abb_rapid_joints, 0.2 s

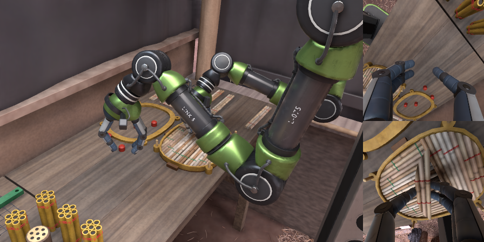R joints -6 -11 118 38 -79 130, 422 -103 62, 1 12 -99, -51 -85 -11, 25, tips 0 -21 145, 12 21 146, -12 20 146. L joints -5 3 125 -22 -93 -152, 493 223 168, 0 0 -100, 87 50 0, 36, tips 0 27 145, 12 -26 147, -12 -26 146. Torso joints 645. Base. Camera 91 787 675, 34 -78 -53, -90 -43 5
T_ROB_R: MoveAbsJ [-6.0,-11.2,118.3,37.5,-79.3,130.1], vmax, fine, tool0;
T_ROB_R: g_MoveTo 24.8;
T_ROB_R: Set_thumb [0.0,-21.3,144.9];
T_ROB_R: Set_index [11.5,21.1,146.2];
T_ROB_R: Set_middle [-11.5,20.1,146.3];
T_ROB_L: MoveAbsJ [-5.3,2.7,124.6,-21.8,-92.6,-152.5], vmax, fine, tool0;
T_ROB_L: g_MoveTo 36.0;
T_ROB_L: Set_thumb [0.0,27.1,145.2];
T_ROB_L: Set_index [11.5,-25.8,146.7];
T_ROB_L: Set_middle [-11.5,-26.1,146.5];
Set_torso [645.2];
Set_base [0.0,0.0,0.0];

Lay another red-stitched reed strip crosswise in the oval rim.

T_ROB_R: MoveAbsJ [-12.2,-8.8,115.5,41.3,-79.7,125.7], vmax, fine, tool0;
T_ROB_R: g_MoveTo 22.5;
T_ROB_R: Set_thumb [0.0,-20.3,144.5];
T_ROB_R: Set_index [11.5,20.0,145.5];
T_ROB_R: Set_middle [-11.5,18.2,145.8];
T_ROB_L: g_MoveTo 36.3;
T_ROB_L: Set_thumb [0.0,26.5,145.3];
T_ROB_L: Set_index [11.5,-25.5,146.7];
T_ROB_L: Set_middle [-11.5,-26.8,146.5];
Set_base [0.0,0.2,0.0];
